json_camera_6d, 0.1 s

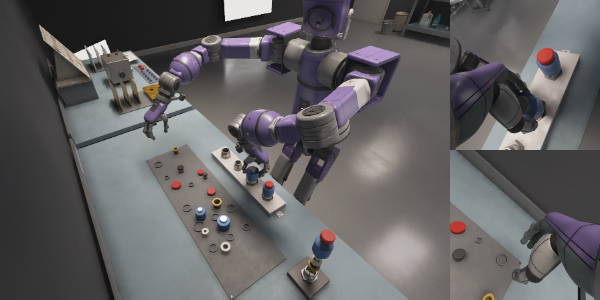R -286 -73 1057, 2 76 65, -72 46 -51, 50, tips 15 14 124, 24 79 125, 6 79 125, -10 40 66. L 113 90 982, -22 74 63, -97 -18 -13, 46, tips 15 -15 124, 24 -76 125, 6 -76 126, -10 -42 56. Base. Camera 789, -2 -76 -65
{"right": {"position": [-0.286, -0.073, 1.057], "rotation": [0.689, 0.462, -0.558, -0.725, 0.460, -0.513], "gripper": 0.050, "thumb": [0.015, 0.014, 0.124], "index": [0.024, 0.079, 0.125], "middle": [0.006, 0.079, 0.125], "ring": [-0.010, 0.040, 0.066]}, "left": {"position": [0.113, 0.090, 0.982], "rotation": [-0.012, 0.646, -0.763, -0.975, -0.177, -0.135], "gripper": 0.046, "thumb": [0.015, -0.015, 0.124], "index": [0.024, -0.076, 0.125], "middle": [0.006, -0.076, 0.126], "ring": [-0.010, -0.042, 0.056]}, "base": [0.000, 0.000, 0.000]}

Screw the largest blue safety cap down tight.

{"right": {"position": [-0.286, -0.073, 1.058], "rotation": [0.689, 0.462, -0.558, -0.725, 0.460, -0.513], "gripper": 0.050, "thumb": [0.015, 0.014, 0.124], "index": [0.024, 0.079, 0.125], "middle": [0.006, 0.079, 0.125], "ring": [-0.010, 0.040, 0.066]}, "left": {"position": [0.112, 0.090, 0.982], "rotation": [0.014, 0.646, -0.763, -0.975, -0.161, -0.154], "gripper": 0.046, "thumb": [0.015, -0.014, 0.124], "index": [0.024, -0.077, 0.125], "middle": [0.006, -0.077, 0.126], "ring": [-0.010, -0.041, 0.056]}, "base": [0.000, 0.000, 0.000]}
